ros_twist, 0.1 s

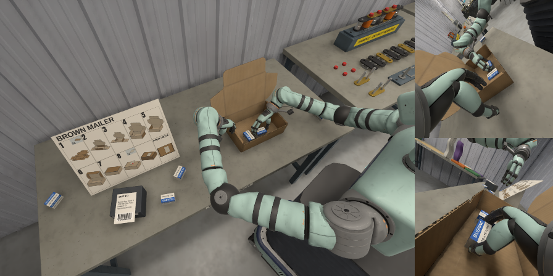R 509 -58 31, -23 30 -92, 30 93 23, 52, tips 13 8 105, 17 72 105, 4 72 106. L 558 145 142, 0 0 -100, 7 100 0, 51, tips 12 -8 105, 18 -71 105, 3 -71 105. Base. Camera 206 541 896, 43 -36 -83, -66 -75 -2

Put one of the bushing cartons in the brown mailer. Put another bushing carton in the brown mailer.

right_twist: {linear: {x: -0.004, y: -0.004, z: 0.063}, angular: {x: 0.00, y: 0.00, z: 0.00}}
right_gripper: {position: 0.054}
right_thumb: {thumb_x: -0.003, thumb_y: -0.014, thumb_z: 0.000}
right_index: {index_x: 0.000, index_y: 0.000, index_z: 0.000}
right_middle: {middle_x: 0.000, middle_y: 0.000, middle_z: 0.000}
left_twist: {linear: {x: 0.031, y: 0.165, z: -0.005}, angular: {x: 0.00, y: 0.00, z: 1.13}}
left_gripper: {position: 0.055}
left_thumb: {thumb_x: 0.000, thumb_y: 0.000, thumb_z: 0.000}
left_index: {index_x: 0.000, index_y: 0.000, index_z: 0.000}
left_middle: {middle_x: 0.000, middle_y: 0.000, middle_z: 0.000}
cmd_vel: {linear: {x: 0.000, y: 0.000}, angular: {z: 0.00}}
